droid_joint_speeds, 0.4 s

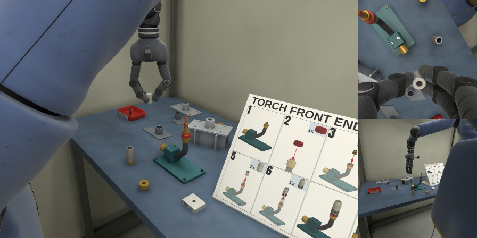R joints 136 2 -107 110 -59 38 55, 549 200 218, 0 0 -100, -84 55 0, 7, tips 0 -16 177, 15 11 177, -15 15 178. Torso joints 556. Camera 177 -515 495, 51 76 -41, 83 -55 2

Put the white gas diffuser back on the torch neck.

[0.06, 0.34, -0.15, 0.19, -0.03, -0.01, -0.23, 1.00, 0.000, 0.000, 0.000, 0.000, 0.002, 0.000, 0.000, 0.000, 0.000, 0.000]
